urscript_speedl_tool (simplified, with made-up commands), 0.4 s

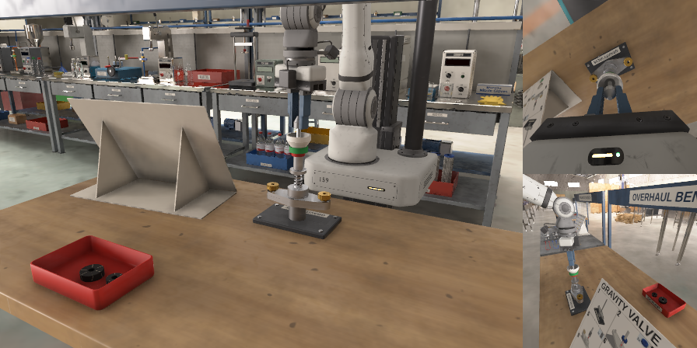R 79 183 910, 0 100 0, 62 0 -78, 21. Base. Camera 420, 0 31 95, 100 1 0

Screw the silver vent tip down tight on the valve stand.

speedl(in_tool([0.000, 0.000, 0.000, 0.00, 0.00, 0.67]), a=5)
rq_move(255)
set_base([0.000, 0.000, 0.000])
